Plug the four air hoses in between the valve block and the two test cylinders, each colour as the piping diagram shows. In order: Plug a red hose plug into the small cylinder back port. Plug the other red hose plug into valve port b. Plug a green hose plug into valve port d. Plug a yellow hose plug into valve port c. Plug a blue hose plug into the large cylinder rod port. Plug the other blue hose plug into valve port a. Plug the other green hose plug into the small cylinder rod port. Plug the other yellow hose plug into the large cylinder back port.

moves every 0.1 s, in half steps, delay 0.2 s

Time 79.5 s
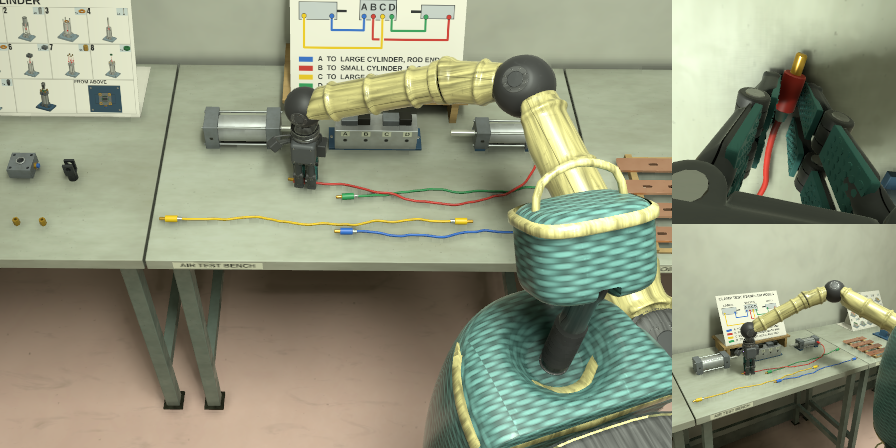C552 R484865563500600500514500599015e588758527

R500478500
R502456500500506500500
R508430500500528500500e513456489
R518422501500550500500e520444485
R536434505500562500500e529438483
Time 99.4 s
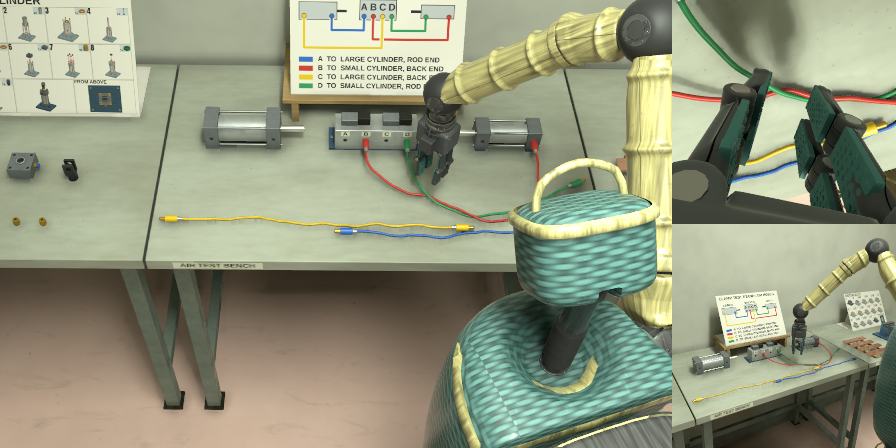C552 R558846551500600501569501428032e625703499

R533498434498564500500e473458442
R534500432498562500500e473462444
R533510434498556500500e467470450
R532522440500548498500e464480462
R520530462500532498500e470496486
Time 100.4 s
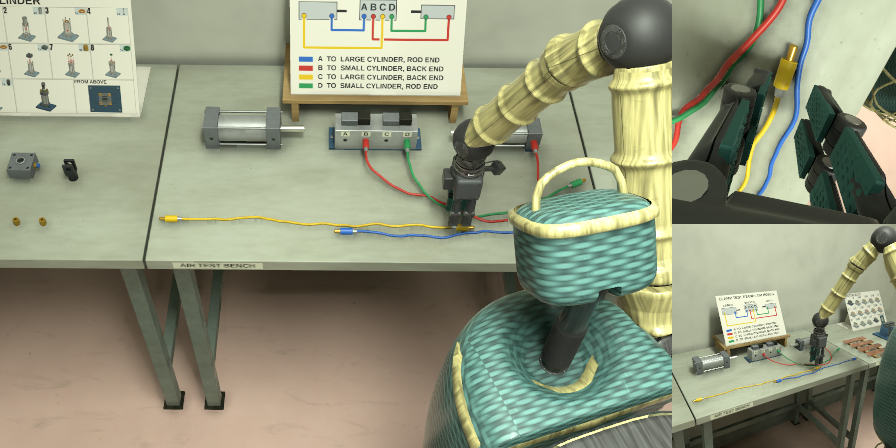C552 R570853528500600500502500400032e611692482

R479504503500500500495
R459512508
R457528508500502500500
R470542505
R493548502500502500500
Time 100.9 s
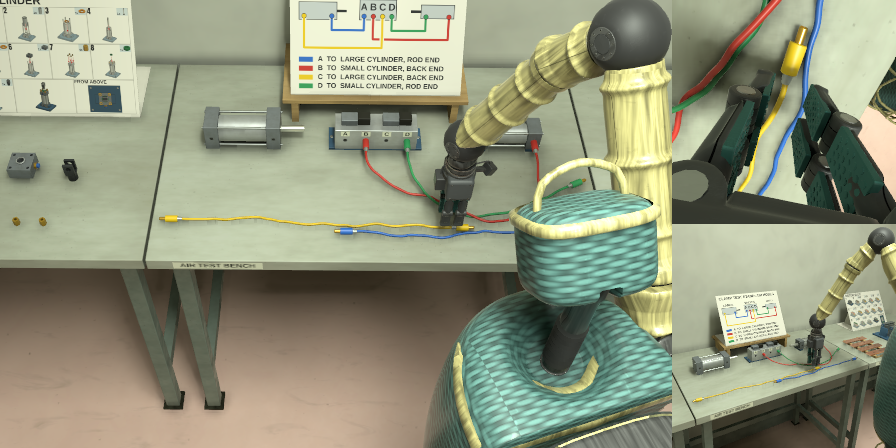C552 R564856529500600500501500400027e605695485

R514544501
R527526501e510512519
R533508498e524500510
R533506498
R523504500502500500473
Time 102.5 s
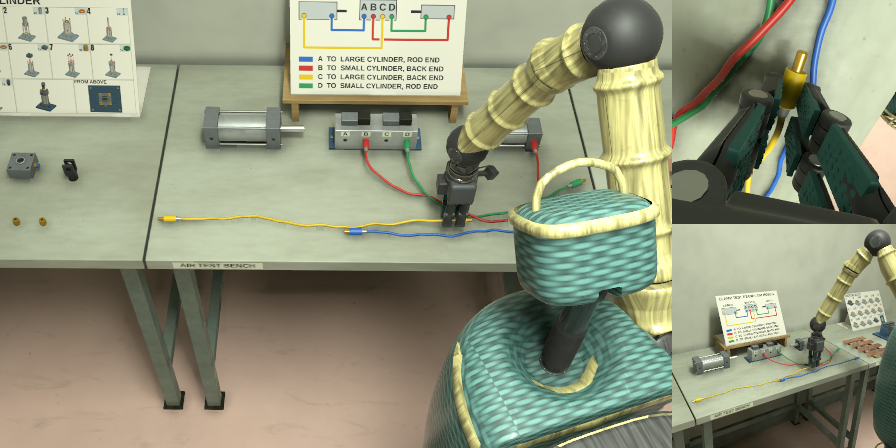C552 R566854531500600501512501401015e611693485

R450480560498434500500e538534553
R451496562500434500500e527544563
R451500562501432502500e523550566
R453500562501432502500e519554563
R453500564500434500500e516558560
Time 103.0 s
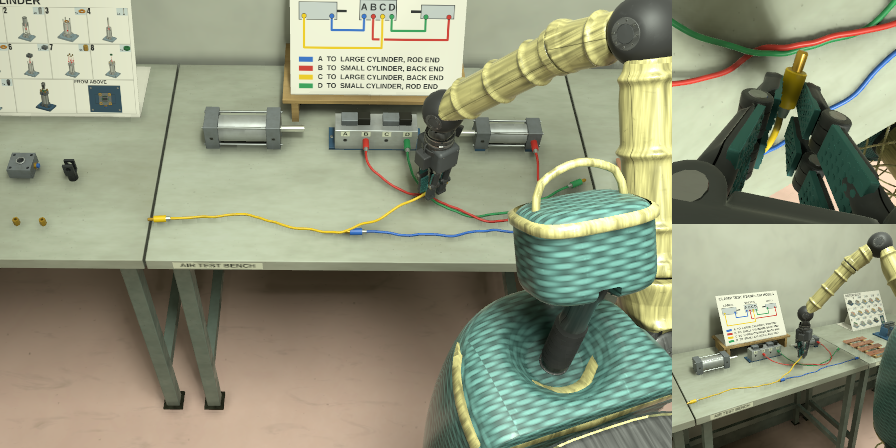C552 R553846545501600500566499425015e620702498

R450502566500434500500e510562558
R447504569501434502500e504564559
R447508571501436502500e496568557
R458528570502448500500e486572554
R470548561502464500500
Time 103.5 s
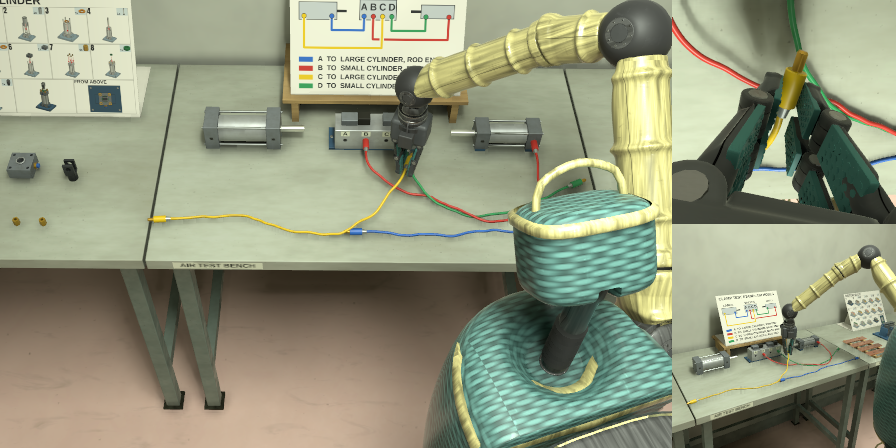C552 R539846563500600500598500479015e622720514

R483548541502482500500
R494536523
R500518508
hold
hold
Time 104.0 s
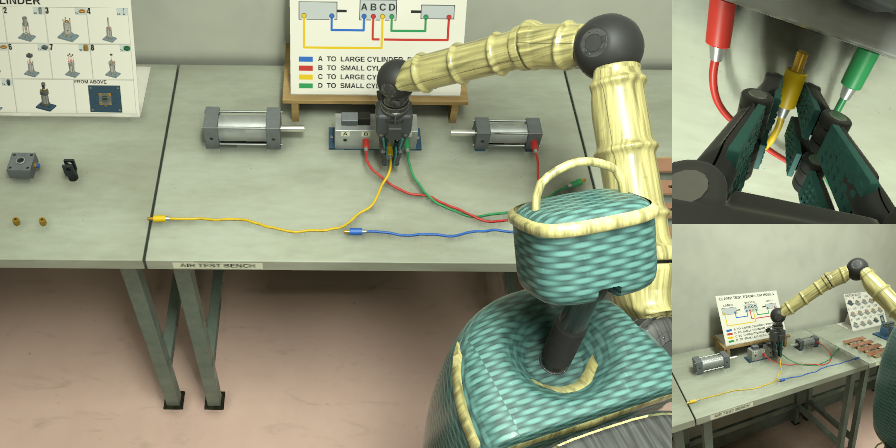C552 R534856575500600500600500501015e618731522

hold
hold
R492496506
R487494511
R491496512
R498500510
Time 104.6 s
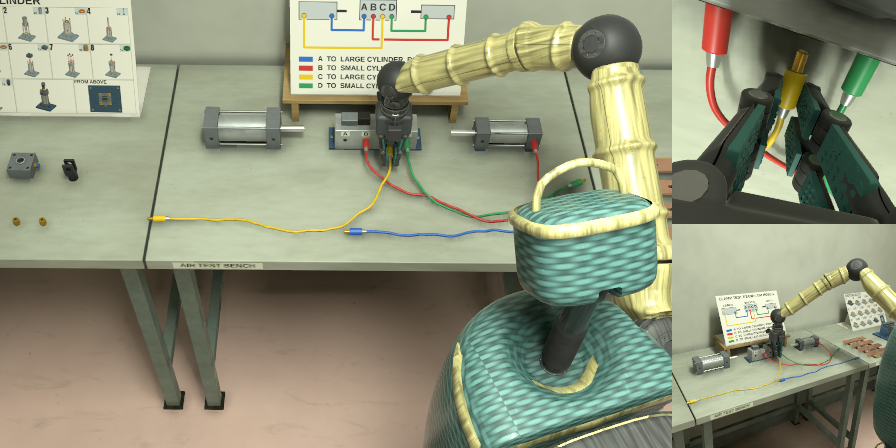C552 R533856576500600500600500501015e617732522

R499500510
R499500512
R499500514
R502500517
R501500521e506514508
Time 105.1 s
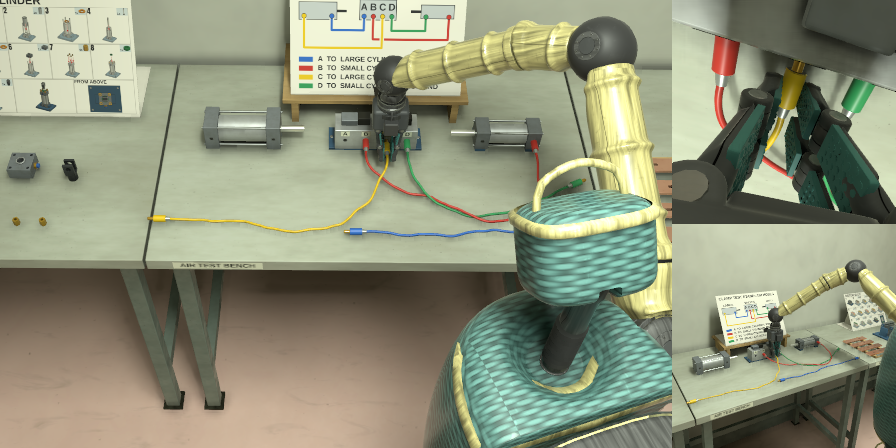C552 R532856579500600500600500501015e616734523

R501500521e506514508
R500500525e500510506
R500500523e499504504
R500500508e500496498
R500500500e501490494
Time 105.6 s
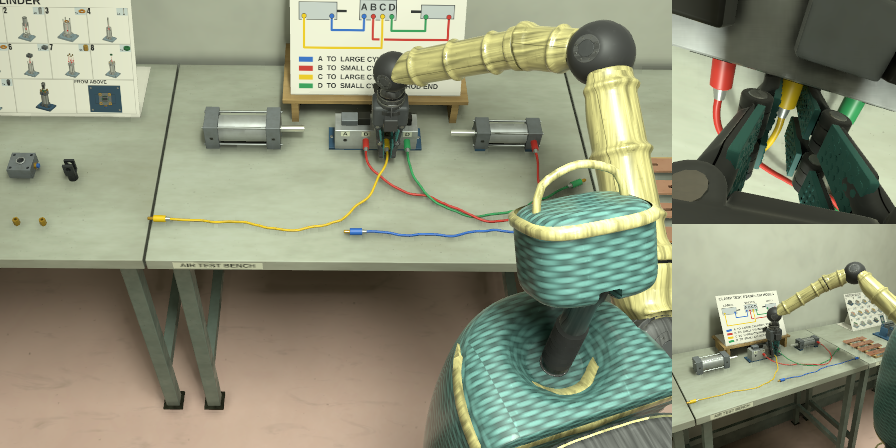C552 R532856581501600498600499501015e617736525

R500500498e500490494
Re501494496
R500500498500500500500
hold
R500500498500500500513
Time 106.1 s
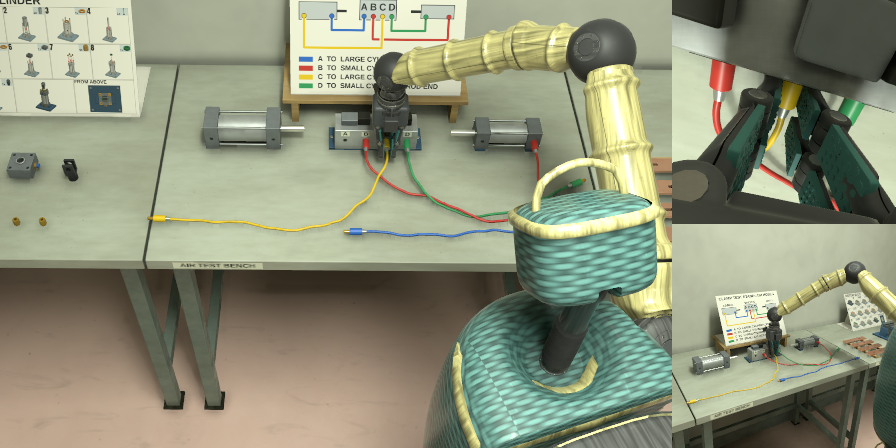C552 R532856581500600500600500501015e617735524

hold
hold
R500498500
R500498500500500500504
hold
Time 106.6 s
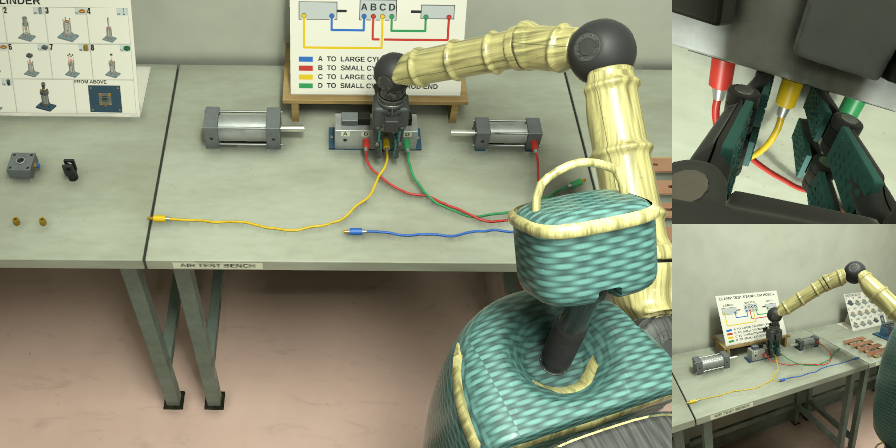C552 R532856581500600500600500501028e617735524

R500496498
R498484491
R497468479500498500500
R492454457500484500500
R489452437500468500500
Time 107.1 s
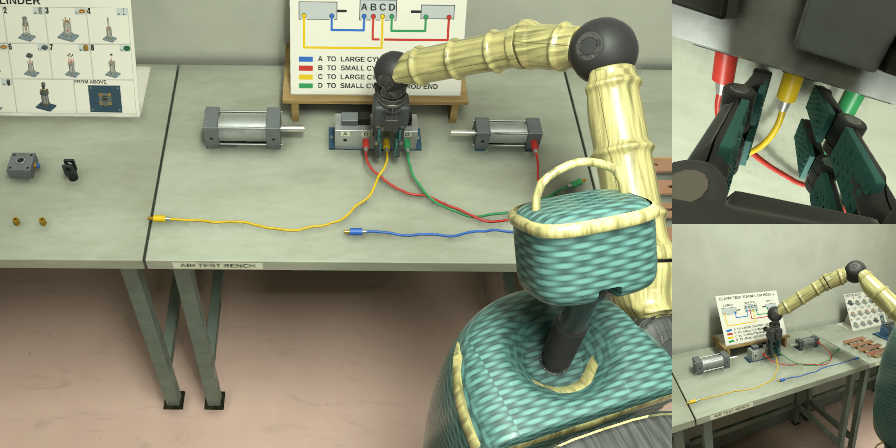C552 R532853579500600500600500502032e618732522

R483470428500452500500
R479490427500440500500e516492496
R477500428498436500500e516504504
R480500433498436500500e513506505
R481500435498436500500e509506504
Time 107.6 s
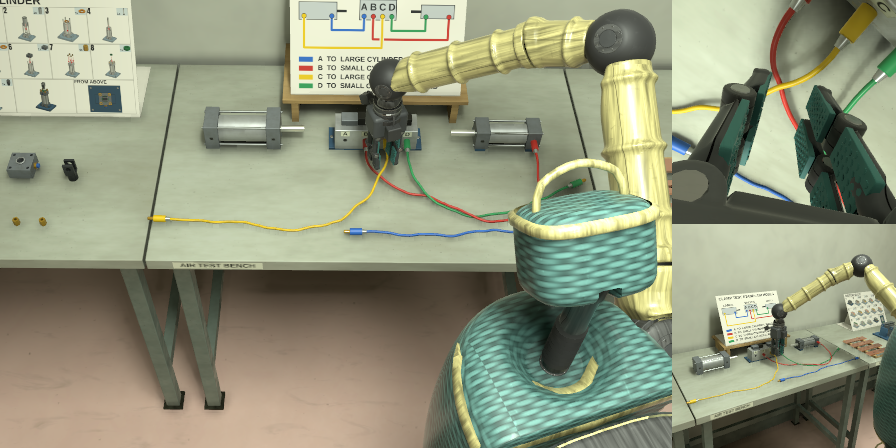C552 R527846561500600500589500546032e622726519

R481500437500436500500e507508506
R479500437500436500500e507508506
R479500435498436500500e504508507
R480500431498436500500e500508506
R480502431500438500500e499508506
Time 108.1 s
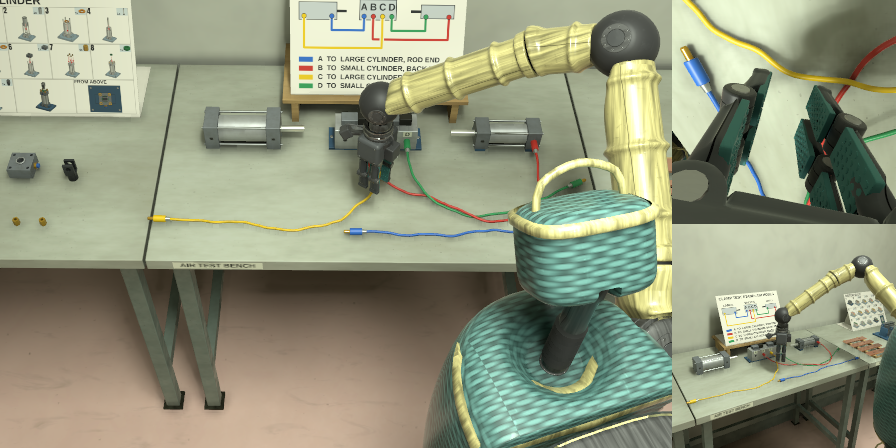C552 R522846543500600500547500588032e624728520

R480512431500442500500e492512506
R481522437498450500500e485516509
R486532457498468500500e483518510
R492532482500486502500
R499520496500496502500
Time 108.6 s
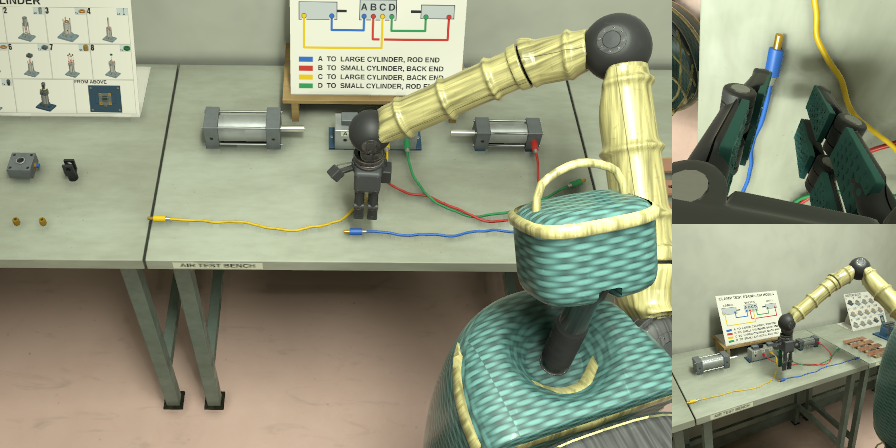C552 R517850527500600500501500600032e620731522

hold
hold
hold
R500520498500498500500
R501540494
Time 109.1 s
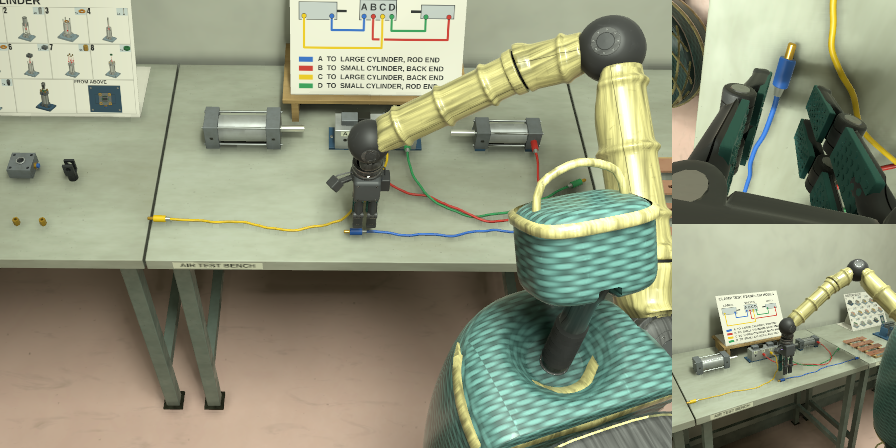C552 R517853526500600500499500600032e620732523

R501548494
R499542498e485522511
R500532498e491520510
R500520498500500500468
hold
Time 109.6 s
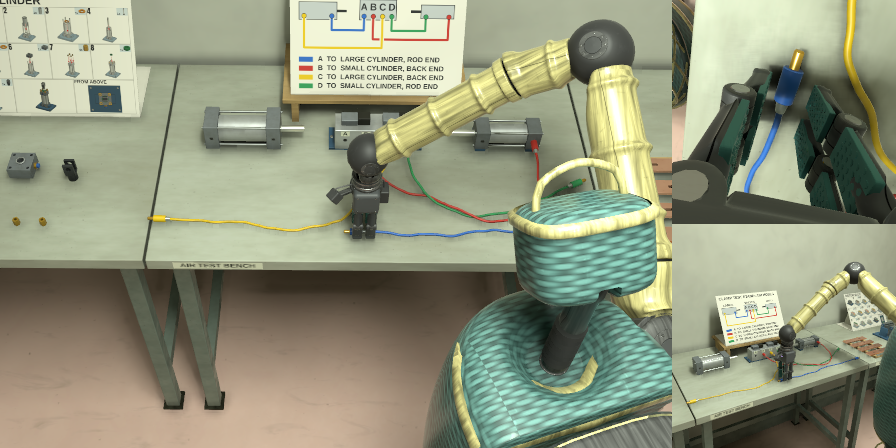C552 R517864526500600500498500600032e616737525

hold
R500500500
R500498500
R500480500
R498458501500502500500
R493434504500512500500e514470485
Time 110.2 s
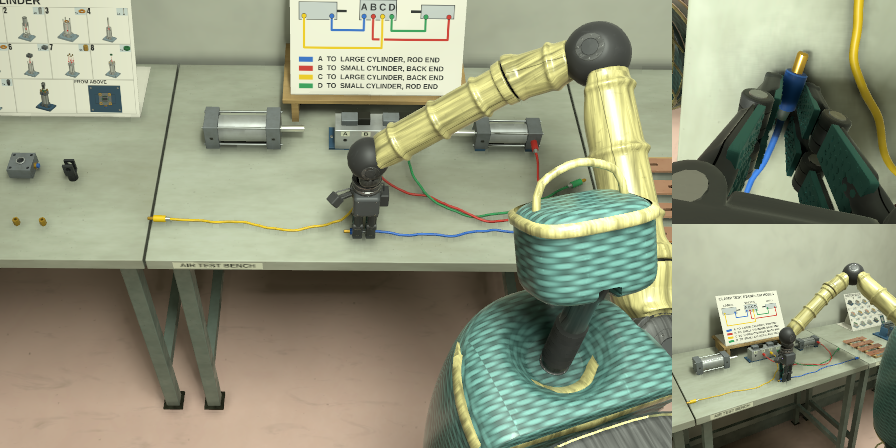C552 R517864526500600500498500600015e616736525

R484422513500526498500e507466481
R461434533500544500500
R436456550498556500500
R425482559498562500500
R425494561502564500500e426510490
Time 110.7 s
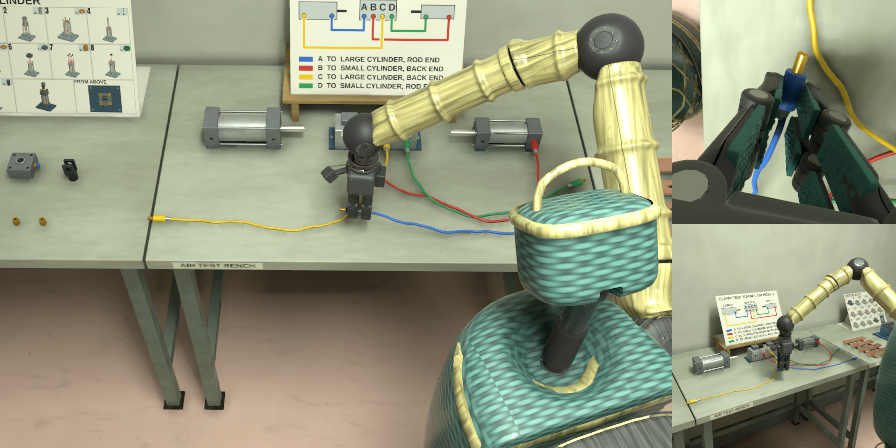C552 R512847530500600500522500597015e613729520

R429500558502564500500e426516490
R434500556502564500500e427518488
R432502555502562500500e427520488
R430500557502564500500e423524487
R429500560502564500500e421532486
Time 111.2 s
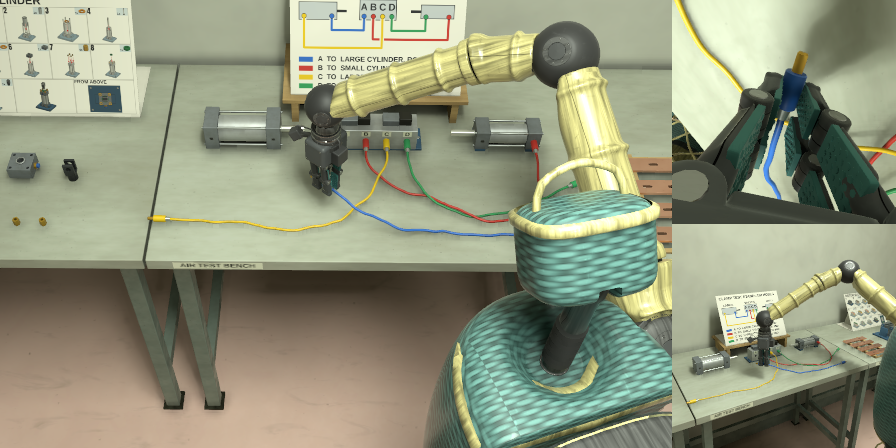C552 R492846546500600499573500568015e593734517

R427502562502564500500e419542486
R421506567502562500500e413556486
R420512571502558500500e410572488
R441532563504540501500e429576496
R464548553504520501500
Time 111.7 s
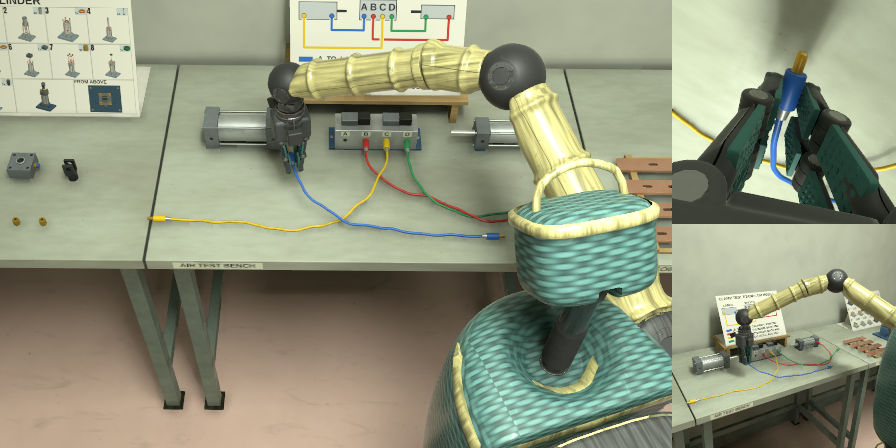C552 R472846563500600499599500515015e570748514

R486548538504508501500
R496536524502502500500
R501518511
hold
hold
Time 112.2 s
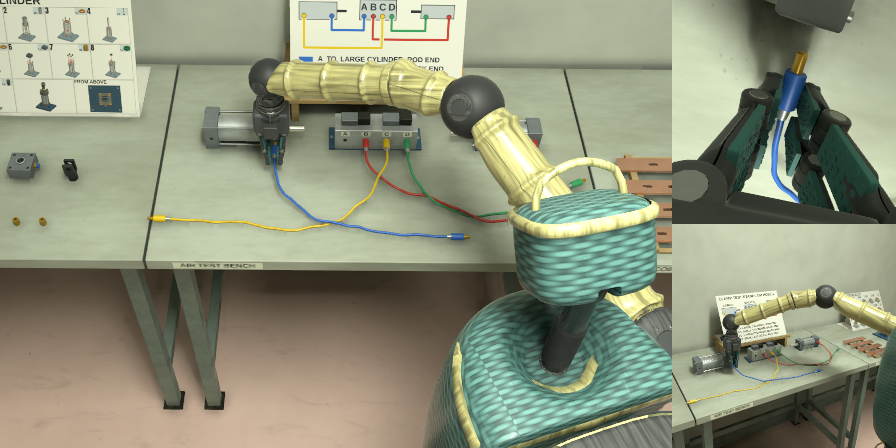C552 R465856574500600499600500501015e563761515

R500500500
hold
R495500505
R491498510
R491500512
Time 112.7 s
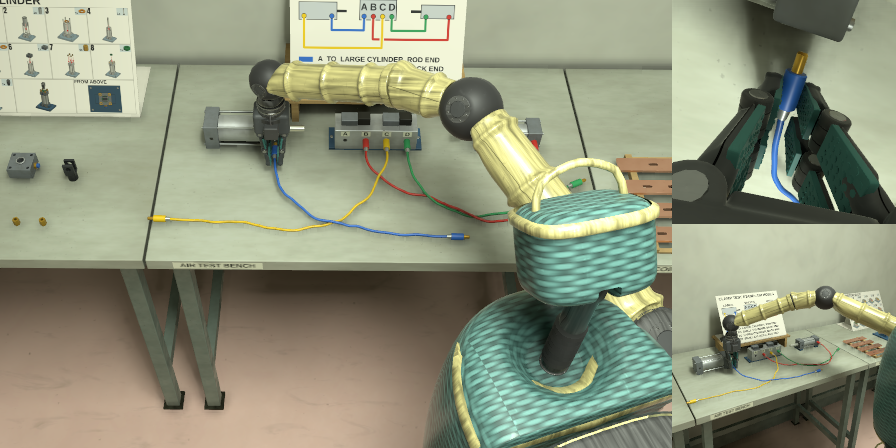C552 R465856575500600500600500501015e562762515

R495500511
R499500512
R501498513
R500500515
R500498516
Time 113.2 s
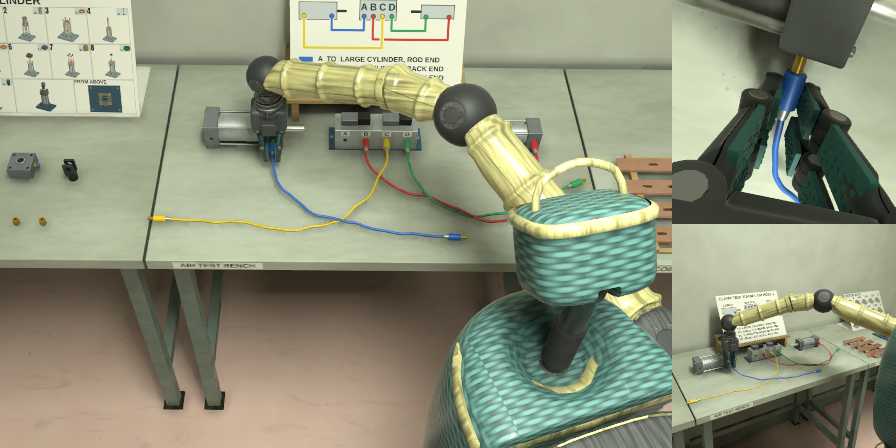C552 R463856578500600500600500501015e560766515

R501498519
R501498521
R501498521
R500498523
R501498511
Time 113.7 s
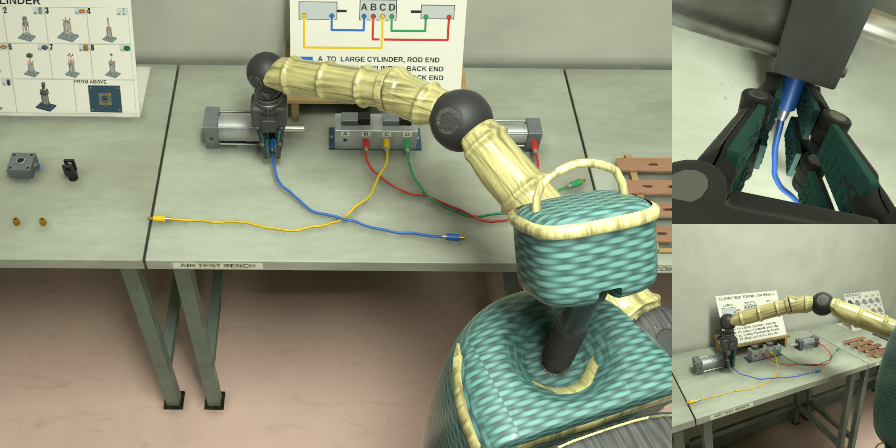C552 R463856580501600498600499501015e559770515

R501498496
R501498494
hold
hold
R503498497500502500513
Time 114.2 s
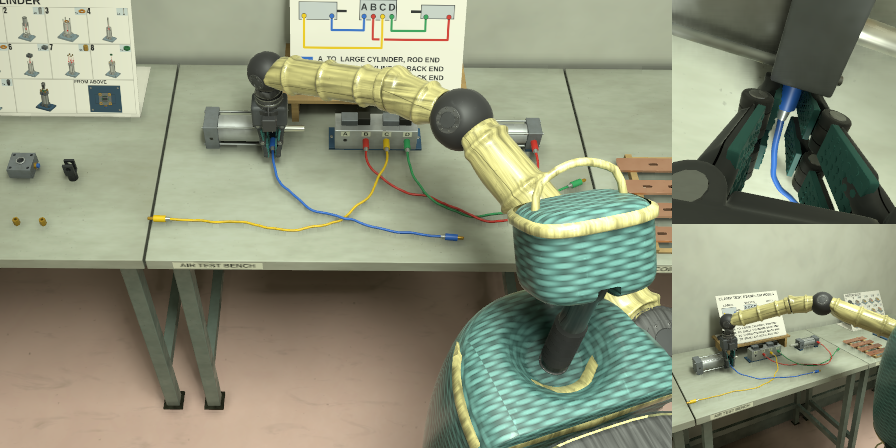C552 R463857581500600500600500501015e559768515

R502498499500502500517
hold
R500498500
hold
R500496498
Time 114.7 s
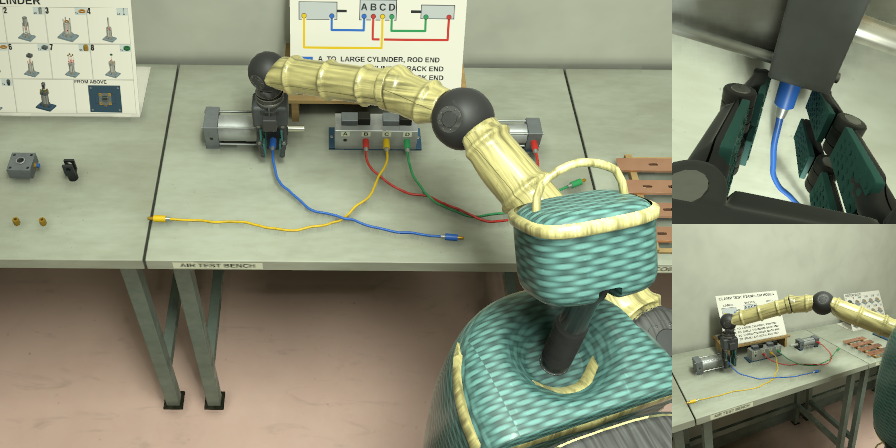C552 R464856581500600500600500501032e560768515

R502482490
R507464481e516462500
R525452465e539430502
R549452453500504500500e562406501
R580468444500520500500e579392499
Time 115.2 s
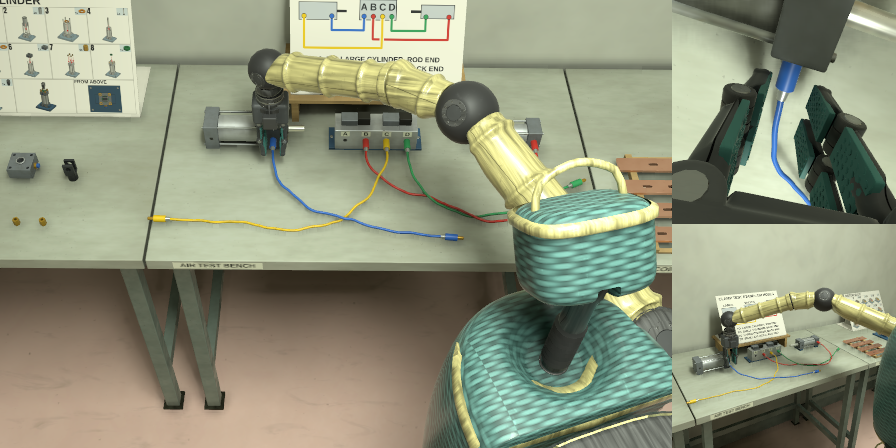C552 R466850577500600500600500500032e564759515

R604486438498536500500e588388493
R615496436498548500500e584392484
R613498436498556500500
R613500436498562500500
R613500436498564500500
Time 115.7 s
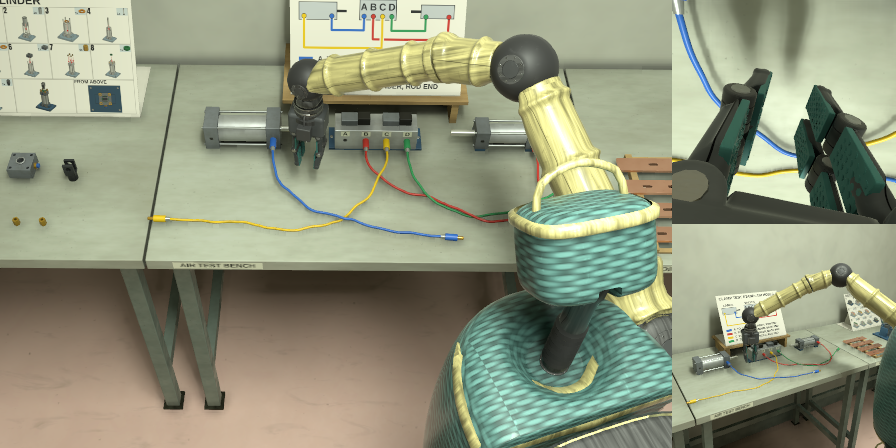C552 R492846561499600501594501467032e585729511

R612498440496566499500e549420453
R612498440496568499500e544424449
R610500439499566498500e535428443
R610500439499566498500
R611498437499566498500
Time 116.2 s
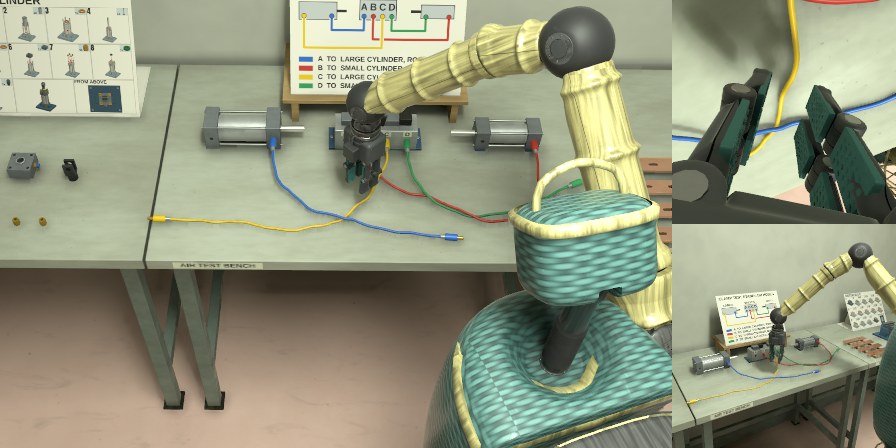C552 R522846544499600501558501419032e597707497

R613498438498564500500
R615500438498558500500e530448438
R610502441499550498500e530456446
R593510449499540498500
R572522458499530498500
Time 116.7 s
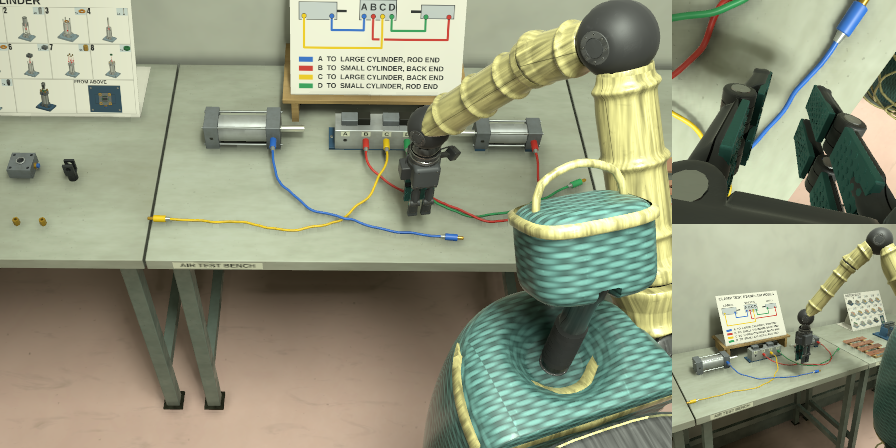C552 R552846527499600500506501400032e605692479

R543530476499516498500
R519532490
R504522499
hold
hold
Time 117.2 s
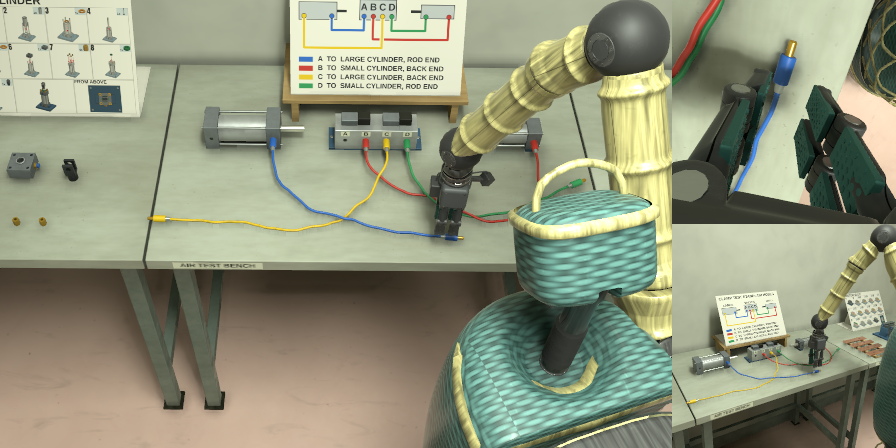C552 R563853521500600500492500400032e604691478

hold
R501520502
R503540505500502500500
R501548504
R501542504e480526530
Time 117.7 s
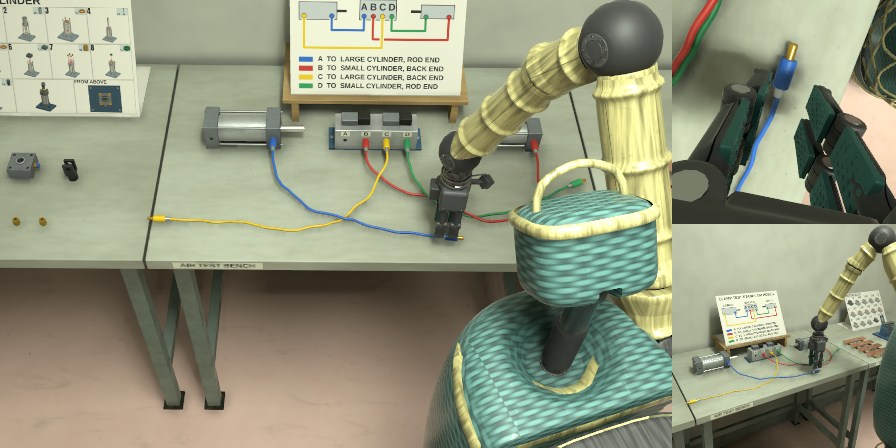C552 R563857522500600500492500400032e601693481

R502532500e488520524
R500520500502502500468
R500508500
R500500500500500500500
hold
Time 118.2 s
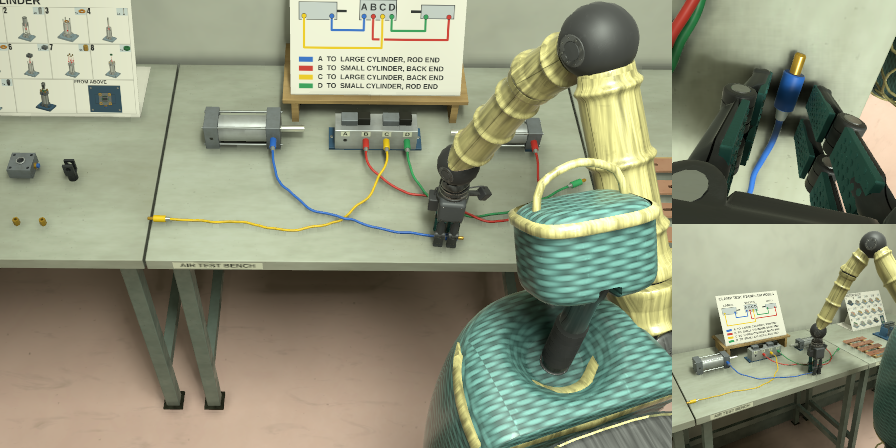C552 R563865522500600500491500400020e597698485

R500498500
R498480500
R496456501500498500500
R492430506500486500500
R483418516500470500500e560466474
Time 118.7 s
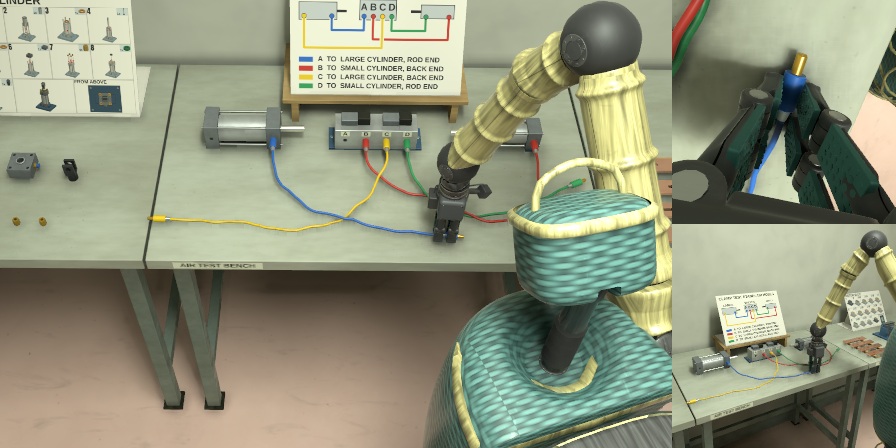C552 R563860522500600500492500400015e600695483

R458434537500454500500e552490507
R434462558498442500500e533520541
R423486567498434500500e515540562
R424498565500434500500e510548568
R429500560501434502500
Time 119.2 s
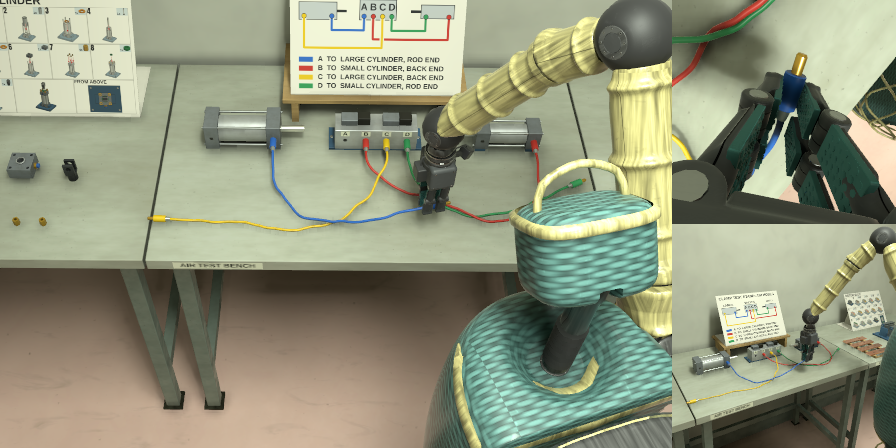C552 R550846534501600499536499407015e610695487

R431500559501434502500
R431502559501434502500
R429502560502434500500e496562563
R427502562502436500500
R424502565500436502500
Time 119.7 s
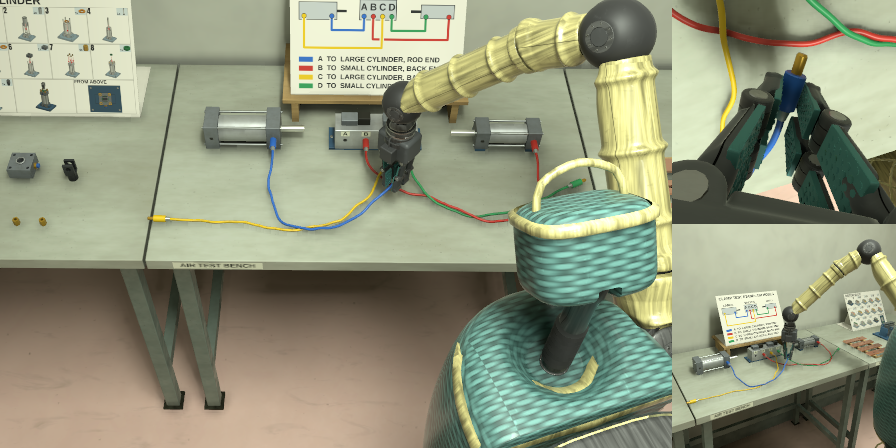C552 R531846550501600500584499445015e611711505

R418504570500436502500
R417510574501438502500e464584553
R436530566502458500500e464580545
R461546556502478500500
R480546538501490502500
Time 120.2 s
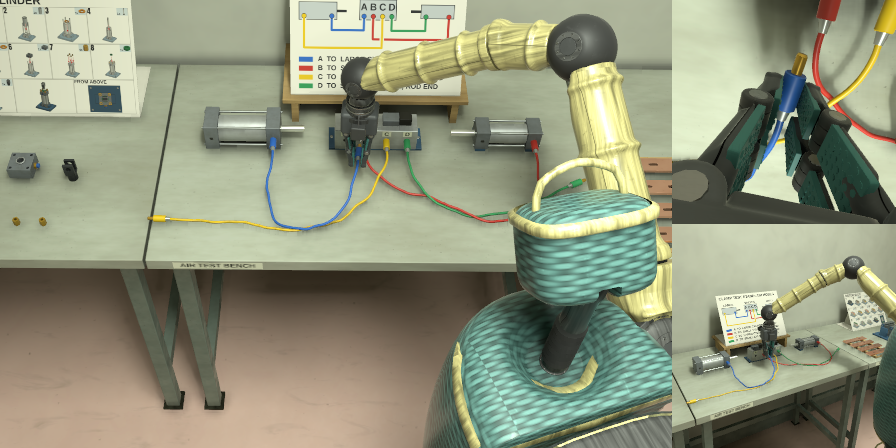C552 R511849569501600499600499496015e603732519

R492536523
R499518510
R500506502
hold
hold
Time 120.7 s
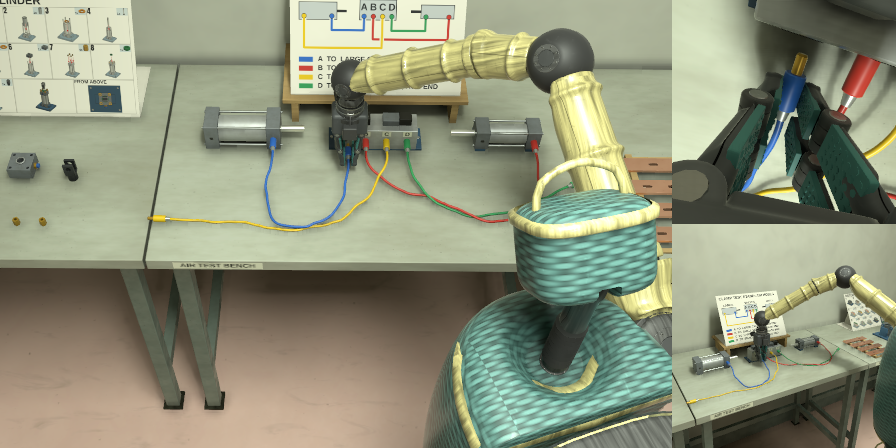C552 R509857575500600500600500501015e600740523

R495498505
R489498510
R491498512
R496500509
R499498510
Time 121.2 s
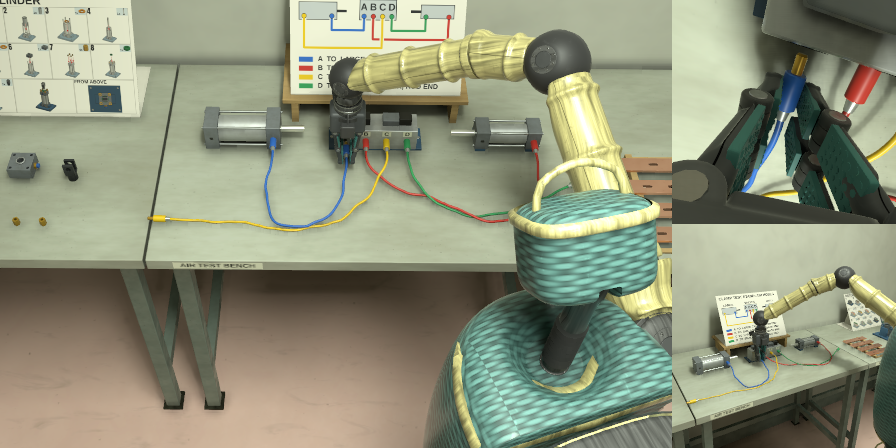C552 R507856577500600500600500501015e598741523

R499500512
R499500514
R500500516
R501500521
R501500521
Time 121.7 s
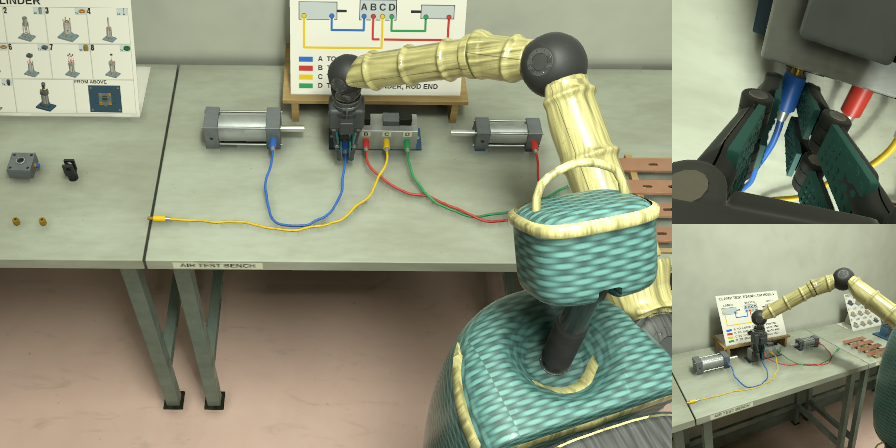C552 R507856580500600499600500501015e598743524

R501500521
R500500523
R500500508e502500500
R501500496e505494497
R500500494e503492497
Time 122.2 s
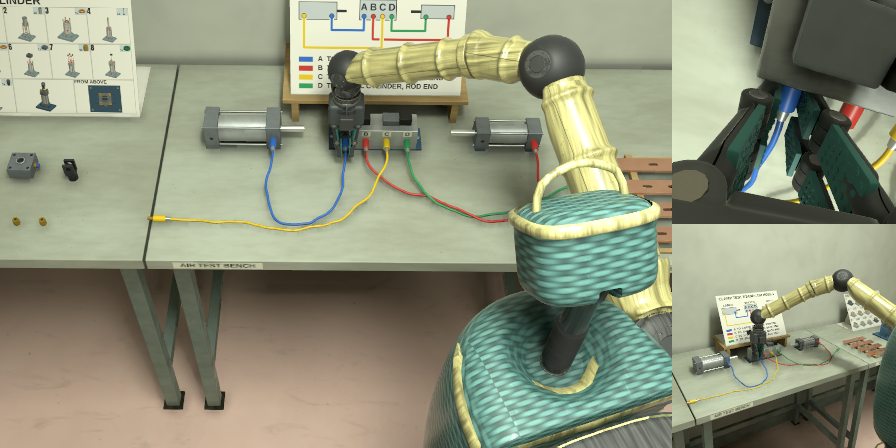C552 R507856582500600499600500501015e598745525

Re500496498
hold
R501498496
R501498496500500498513
R500498498
R500498500500500500516
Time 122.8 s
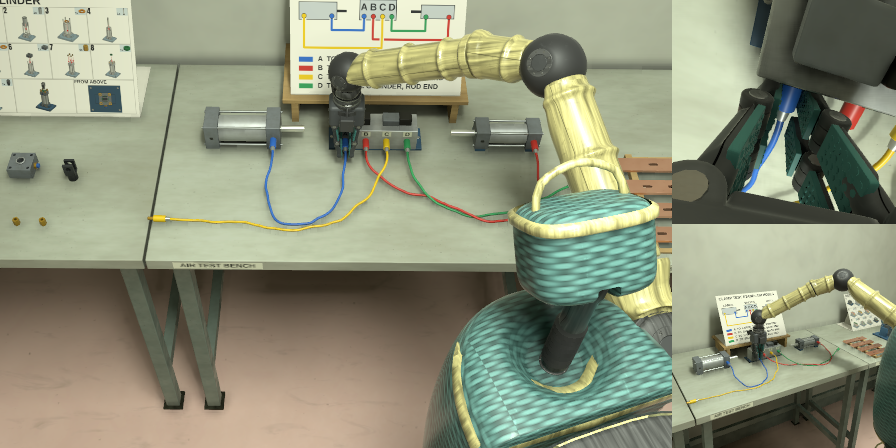C552 R507856582500600500600500501015e598744524

hold
R500498500
R502482492
R506464483
R527452474e534458488
